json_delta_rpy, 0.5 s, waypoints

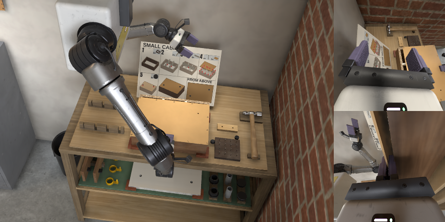R 302 -56 134, -1 100 0, 0 0 -100, 3. L 352 324 373, 89 -13 -44, -18 -98 -6, 94. Base. Camera 353 -1102 1416, -5 69 -73, 99 12 5

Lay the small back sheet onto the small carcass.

{"right": {"position": {"x": -0.3, "y": 0.7, "z": -9.6}, "rotation": {"roll": 0.4, "pitch": 0.0, "yaw": 0.0}, "grip": 0.00}, "left": {"position": {"x": -0.2, "y": 0.0, "z": 0.2}}}
